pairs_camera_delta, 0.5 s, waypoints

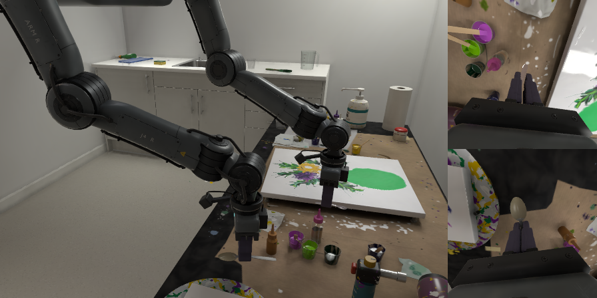R 48 240 751, 0 92 39, -1 -39 92, 6. L 300 153 955, 1 92 39, 35 -37 86, 10. Base. Camera 617, 0 -92 -39

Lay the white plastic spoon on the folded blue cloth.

R: position x=+24 y=-51 z=-56 rotation rx=-0.2 ry=-18.6 rz=-8.0 grip=-1 | L: position x=-14 y=-48 z=-63 rotation rx=+0.1 ry=+29.0 rz=+11.9 grip=-2 | base forward=+0 left=+0 turn_left=+0.0
